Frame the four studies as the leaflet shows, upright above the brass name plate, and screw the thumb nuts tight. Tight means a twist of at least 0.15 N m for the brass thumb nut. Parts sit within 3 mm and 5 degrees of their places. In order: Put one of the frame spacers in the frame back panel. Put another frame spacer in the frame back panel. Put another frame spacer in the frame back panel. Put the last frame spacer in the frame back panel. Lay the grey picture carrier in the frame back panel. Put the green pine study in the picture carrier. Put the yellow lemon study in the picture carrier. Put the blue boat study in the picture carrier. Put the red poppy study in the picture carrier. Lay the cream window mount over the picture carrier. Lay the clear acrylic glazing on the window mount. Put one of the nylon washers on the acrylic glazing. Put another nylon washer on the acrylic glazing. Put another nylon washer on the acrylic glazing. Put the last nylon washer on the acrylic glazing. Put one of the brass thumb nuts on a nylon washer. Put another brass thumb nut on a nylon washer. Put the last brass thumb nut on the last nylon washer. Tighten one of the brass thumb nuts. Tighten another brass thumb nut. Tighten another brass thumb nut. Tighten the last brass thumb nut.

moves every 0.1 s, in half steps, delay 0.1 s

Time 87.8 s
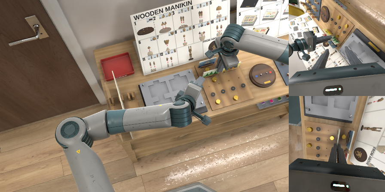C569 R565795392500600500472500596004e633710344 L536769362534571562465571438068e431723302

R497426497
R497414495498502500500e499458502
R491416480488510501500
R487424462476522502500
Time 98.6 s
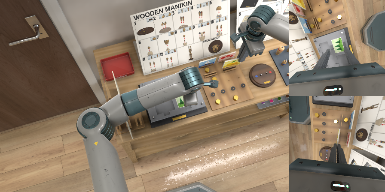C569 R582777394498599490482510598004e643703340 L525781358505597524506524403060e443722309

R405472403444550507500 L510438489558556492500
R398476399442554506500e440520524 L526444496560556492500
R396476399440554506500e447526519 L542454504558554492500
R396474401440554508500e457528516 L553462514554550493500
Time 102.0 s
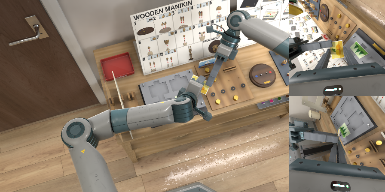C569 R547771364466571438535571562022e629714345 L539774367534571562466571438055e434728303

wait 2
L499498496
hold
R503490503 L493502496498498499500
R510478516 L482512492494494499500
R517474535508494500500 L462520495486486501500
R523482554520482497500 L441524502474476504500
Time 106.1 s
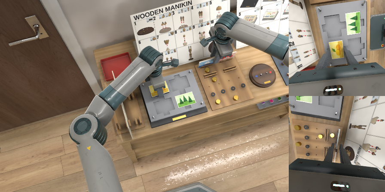C569 R561795405500600500472500596022e621710347 L498798372510599496527493404055e441727306

L497500497501500504500
L497502497504500507500
L500504498506500509500
L500504498507500513500
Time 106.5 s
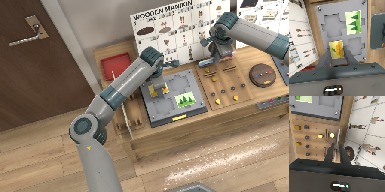C569 R561795405500600500472500596022e621710347 L498799372508600497527495404055e441727306

L500506498507498513500
hold
L501502496503500505500
L501500496500500502500
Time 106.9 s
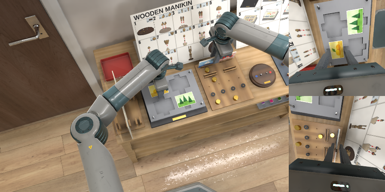C569 R561795405500600500472500596022e621710347 L498800372501600500528500404055e442727307

hold
hold
L500500498
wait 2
R500496498500500502478 L500500498502500500514
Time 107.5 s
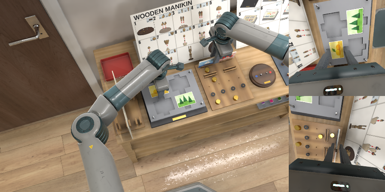C569 R561795405500600500472500596022e621710347 L498800372500600500528500404055e442727307

L500500498502500500505
hold
hold
R499498496
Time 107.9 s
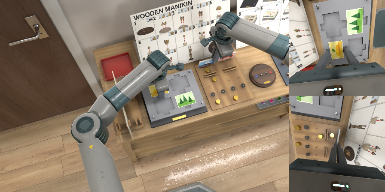C569 R561795405499600500472500596004e622710347 L498800372500600501528500404060e442727307

hold
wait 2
R500476498 L499476496
R500452498 L499452496
R498424499 L506426492506506499500
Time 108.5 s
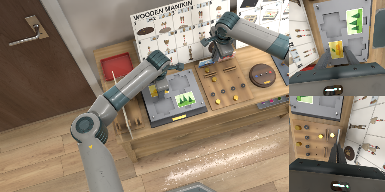C569 R561794405499600500472500596004e622710347 L498799372500600501528500404060e442727307

R498412492498502499500e495456503 L515412484516516498500e470456497
R495416472488512501500e493460504 L528416471530528497500
R489426447476522502500e486468503 L540422460542540496500
R485446417462536503500 L552432451550548494500
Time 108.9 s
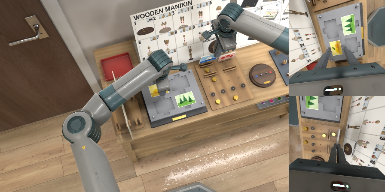C569 R560780402499600495477504597004e623702347 L502785369502599514516514402060e434719305

R482462397450546506500 L558434449556552493500
R479472386444552507500 L567436451556554493500
R478476380440554506500 L578440457556554493500
R475476378438554507500e517530494 L589450467552550492500
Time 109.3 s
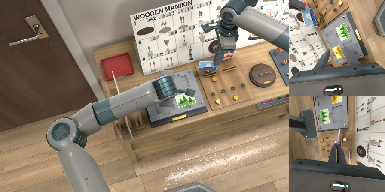C569 R557774386491595470503531595004e624704346 L512775362513590542489543411060e425718300

R472478383438554507500e524534490 L596462479546546493500
R465480397442552508500e521538493 L597474493540540495500
R459486415446548507500e517540492 L597484502534534496500
R457492440456540506500 L587490504528528495500
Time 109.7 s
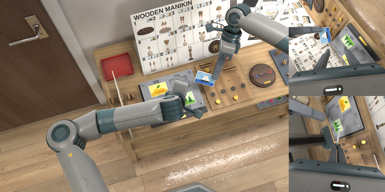C569 R553772371478583448524556579004e628707345 L525770360526579556473561426060e425721300

R460498462466530504500 L573492505524522496500
R473498480478520503500 L546492503516514496500
R483500488
R492498494496504501500 L508496498
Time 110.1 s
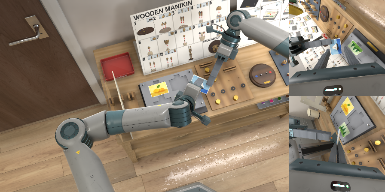C569 R548772365466571438534570562004e629713345 L536769361534571562466570438060e431725302

hold
hold
hold
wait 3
L503510512500500500508
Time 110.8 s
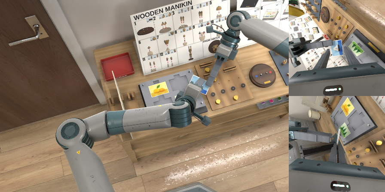C569 R547772364466571438534571562004e629713345 L537769361534571562466571438060e431725302

L507520523
L511528530
L512526526502500500500
L510518516
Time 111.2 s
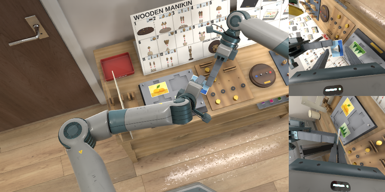C569 R547772364466571438534570562004e629713345 L538773365534571562466571438068e433727303

hold
hold
hold
hold
L498498499500500500479
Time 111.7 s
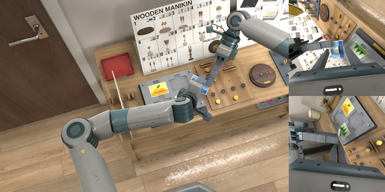C569 R547772364466571438534570562004e629713345 L539774367534570562466571439068e434728303

hold
hold
hold
hold
hold
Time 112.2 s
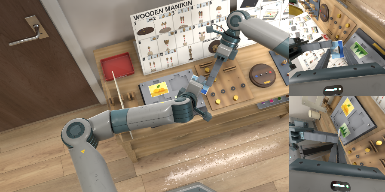C569 R547771365466571438534571562004e629713345 L539774367534571562466571438055e434728303

R499498496500500500518
hold
hold
R500498498
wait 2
R503490503 L494504493498496499500
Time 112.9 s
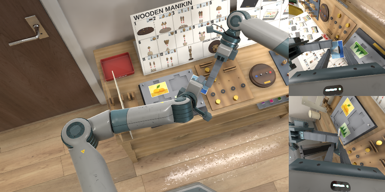C569 R547772365466571438534571562022e629713345 L539774367534570562466571438055e434728303

R510476516 L482512486494492499500
R525472537508494498500 L466520479484484502500
R545482561520482497500 L447522476472474505500
R565502581534468496500 L432524475462464505500
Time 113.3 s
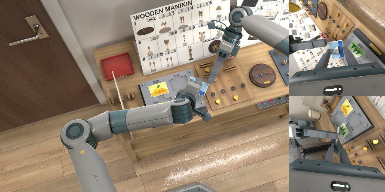C569 R550769368467572439534569564022e628712345 L536776365531574560469568433055e433729302

R578522597546456493500e463470511 L420524474452458505500
R587534605554450493500e472470511 L415526471448452506500
R590538610558446492500e486472503 L410524468446450507500
R593540614560446492500e500480500 L409524464445450509500
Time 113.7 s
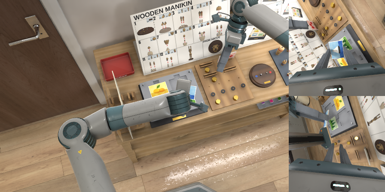C569 R564773386483588455515548587022e624706346 L522781360515589542489544411055e432725303

R592538618562446492500e508486500 L412522465445450509500
R588540613559446490500e518492496 L418524466446452507500
R578540605557448491500 L431532469450454506500
R561542584550456492500 L448538473458460506500
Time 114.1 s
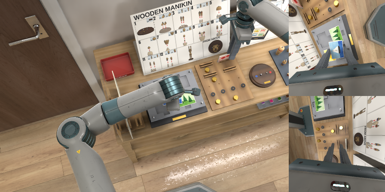C569 R576779402495597478492521597022e626704346 L510785356504598519510519402055e432724303

R540544556540464495500 L468542479466468506500
R522538532528476497500 L485536487478478503500
R509524512516486498500 L492522494
L495510495494496501500
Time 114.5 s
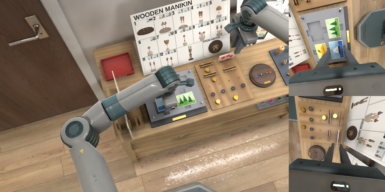C569 R583786412500600498474502597022e632706344 L505791353500600502527502404055e434726304

R500500498504498499500
hold
hold
hold
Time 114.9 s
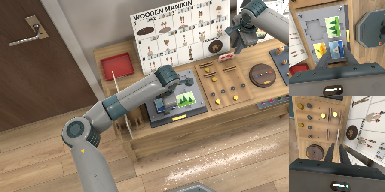C569 R583787412500600500472500596022e633706344 L504792353500600500528500404055e435727304

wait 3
R499516496 L497506497497498503500
R501534496 L495516497491498504500
R501544496 L493522496487498507500
R501542498 L491522498487498507500
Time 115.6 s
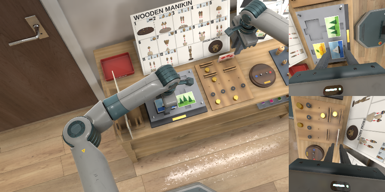C569 R583789412500600500473500596022e633707344 L504793353499600498528499404055e436727304

R500528498 L493520496
R499514496500498500500 L495516497495500503500
L498510499
R499498496 L497506503
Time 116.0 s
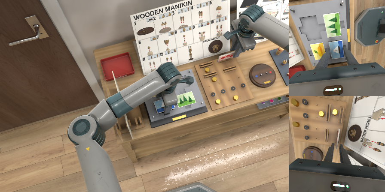C569 R583795412500600500472500596022e633711344 L503797353495600492529494404055e440729305

hold
L498502500
L500502500
L502502500
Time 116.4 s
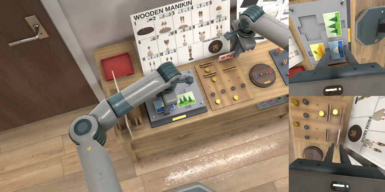C569 R583795412500600500472500596022e633711343 L503798353495600491529493404055e440729305

L502502500502500500500
L502500500503500497500
L500502500507500496500
L500504500511500493500
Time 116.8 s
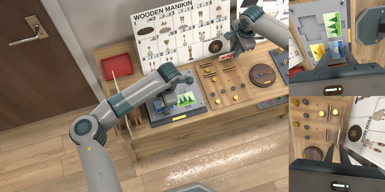C569 R583795412500600500472500596022e633711344 L503799353496600492528494404055e439729305

L500506498513500493500
L500506498514500490500
hold
L500504498
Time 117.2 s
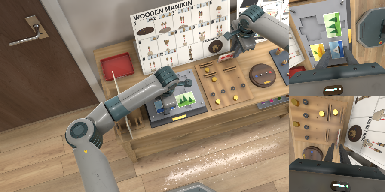C569 R583795412500600500472500596022e633711344 L503799353499600498528498404055e436731303

hold
hold
hold
R498496499500500500478 L500500498502500500514
L500500498502500500505
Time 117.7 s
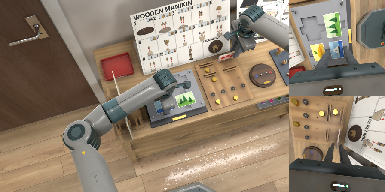C569 R583795412500600500472500596022e633711344 L503800353501600500528500404055e435731302

hold
hold
hold
hold
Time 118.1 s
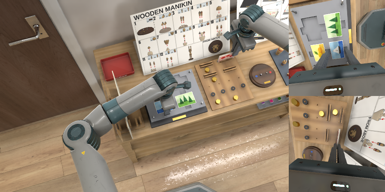C569 R583795412500600500472500596004e632711344 L503800353501600501528501404060e434732302

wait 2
R500474498 L497476497e499482506
R499450496e499476502 L499454496
R499422496e500462502 L503428497508506498500
R496410491498502499500e495452503 L512414497516516498500
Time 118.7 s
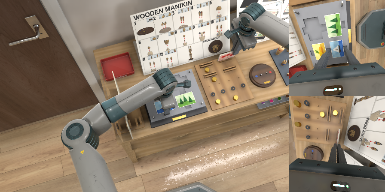C569 R583791412500600500472500596004e633709344 L503796353501600501528501404060e434729302

R482416465488512501500 L522414497530528497500
R460428435474526502500 L532422497542540496500
R440450403460538503500 L540430497550548494500
R425464382450546506500 L547434497554552493500
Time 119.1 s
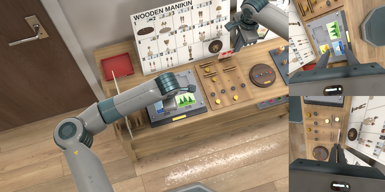C569 R579777404498599490482510598004e632702344 L508782353505598521509521403060e429722301

R416474370444550507500 L555438499556552493500
R412476365442552508500e474522510 L564440503556552493500
R410476365440552508500e484524504 L577450511554550493500
R409476367440552506500 L583460519548546493500
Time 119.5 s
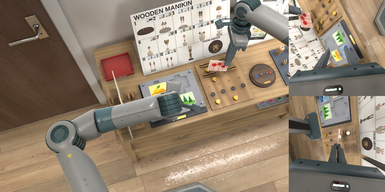C569 R565774384488592463508538592004e630704345 L518773354517587547483549415060e425721299

R410480382442552506500 L588472524542540494500
R412486399444548507500 L587482529535534494500
R425492427454542507500 L578488527530526495500
R442496454465532506500 L565492524524520496500
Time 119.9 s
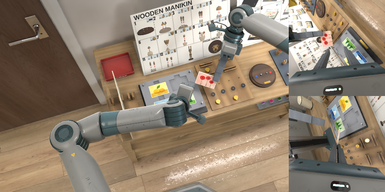C569 R553771369474579444527561574004e629708345 L530770358529576558470565430060e427724300

R463498474478520503500 L543494515516514498500
hold
hold
hold
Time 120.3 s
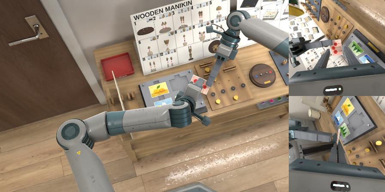C569 R547771364467571438534570562004e629713345 L537769361534571562466571438060e431726302

L500498498
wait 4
L502508510500498500508
L507518523500496498500
L511526528
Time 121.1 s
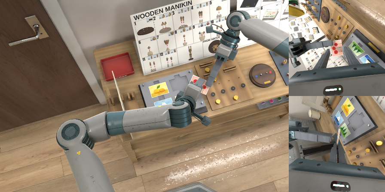C569 R547771364466571438534571562004e629713345 L537770362534571562466571438068e432727302

L510526526
L508518517
L504508507
hold
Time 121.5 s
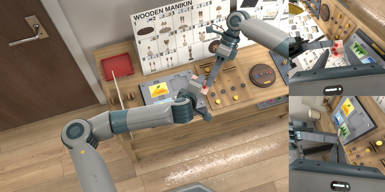C569 R547772364466571438534571562004e629713345 L539774366534571562467571437068e434730302

hold
hold
L500498498500500500479
hold
hold
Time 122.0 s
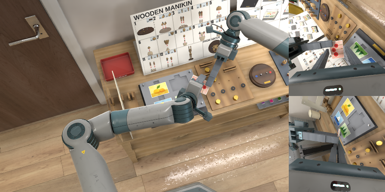C569 R547772364466571438534571562004e629713345 L539774366534570562467571437061e434730302

hold
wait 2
R498498499500500500518
hold
hold
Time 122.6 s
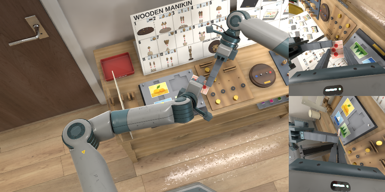C569 R547771364466571438534571562020e628713345 L539774367534571562467571437055e434730303

R499498496 L497498497
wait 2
R503490503 L493504497498496500500
R510478516e487486505 L485514497490490502500
R519470526505508495500e497472505 L475522506478480503500
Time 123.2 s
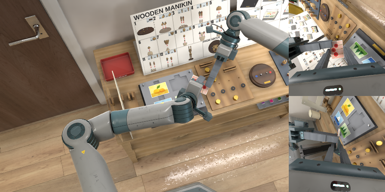C569 R547771364466571438534571562022e629713345 L539774366534571562468571437055e434730302

R526472533513520485500 L465528518464468504500
R533480533522532472500 L458528531452456505500
R538492530530542462500 L454528540444448507500
R541500527535550457500 L452528540438444508500
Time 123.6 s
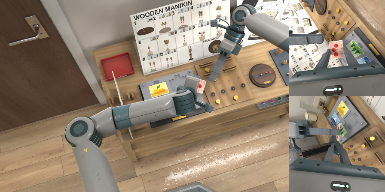C569 R551768369466576445544565562022e632708344 L534779369524581554477559422055e438728305

R541502527536554454500 L450526541436442509500
R543502525538556454500 L453528536438442508500
R545502524538556454500 L458532531442444508500
R542500523537554456500e510446491 L468540522450452506500
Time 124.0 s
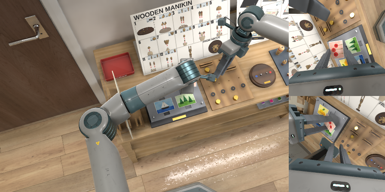C569 R559768375477594473577534554022e642696340 L525784377505597523507523403055e455723312

R540500521533550459500e497450497 L480544511460462505500
R535498518529542466500e490460500 L488540501472474505500
R528498512522532472500e484472504 L493526497
R518496508514522482500e486480503 L497512497494492501500
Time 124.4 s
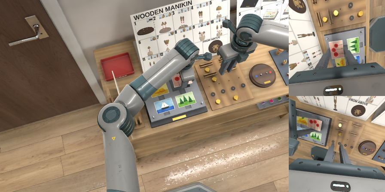C569 R565769378492599493593510537022e642690339 L522791379501600503525502403055e464723314

R509496504508512490500
hold
hold
hold
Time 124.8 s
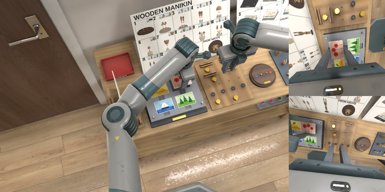C569 R567769380500600500596500528022e641687339 L522792379500600500529500404055e466724314

R499498496
hold
hold
L497498497
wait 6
L497506497497500503500
L494516493491498506500
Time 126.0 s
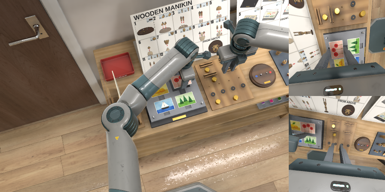C569 R567769379500600500596500528022e641687339 L522792379500600500529500404055e467724314

L492522492487498507500
L492522492487498507500
L492518494
L497514495495500503500
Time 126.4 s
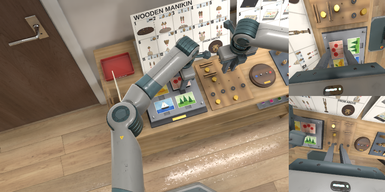C569 R567769379500600500596500528022e641687339 L521796378496600493530495405055e472725315

L498510499
L496506501
hold
L498502500
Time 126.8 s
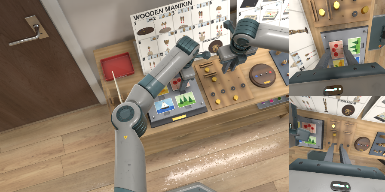C569 R567769379500600500596500528022e641687339 L520798378495600491530493405055e474725315

L502500500
L504500499
L504500499502500500500
L501500498503500497500
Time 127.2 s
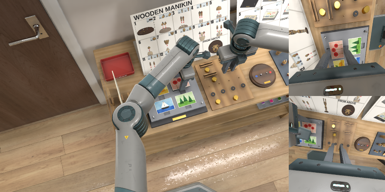C569 R567769379500600500596500528022e641687339 L521798379495600492529493405055e475726315

L500502498507500496500
L499504496511500493500
L497506497513500493500
L497506497512500491500
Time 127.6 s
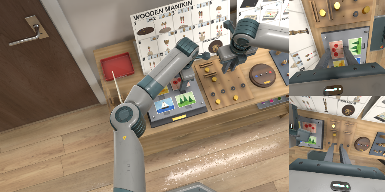C569 R567769379500600500596500528022e641687339 L521799379497600495529496404055e472726314

L497504497509500494500
L499502496
hold
hold
